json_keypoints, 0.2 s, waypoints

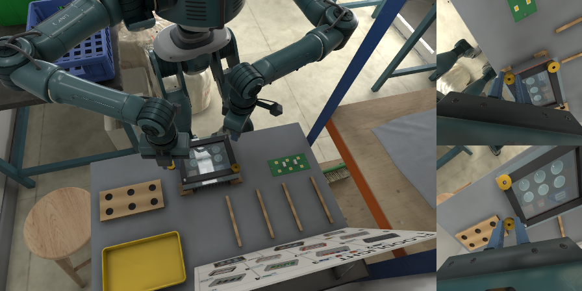R 431 -279 98, 1 1 -100, 44 90 1, 22. L 419 -76 98, 0 0 -100, 62 -78 0, 22. Base. Camera 759 -321 738, -44 24 -86, 44 90 3
{"right": {"points": [430.3, -280.1, 217.5, 422.0, -298.0, 97.3, 440.6, -260.2, 97.7]}, "left": {"points": [419.6, -75.1, 218.2, 432.2, -92.1, 98.2, 406.1, -59.1, 98.2]}, "base": [0.0, 0.0, 0.000]}

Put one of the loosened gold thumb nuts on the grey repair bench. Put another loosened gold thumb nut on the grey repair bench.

{"right": {"points": [383.0, -300.5, 199.9, 373.0, -301.8, 80.0, 392.4, -297.0, 79.9]}, "left": {"points": [442.6, -49.5, 206.1, 440.2, -59.3, 86.1, 445.1, -39.9, 86.1]}, "base": [-0.2, -0.1, 0.000]}
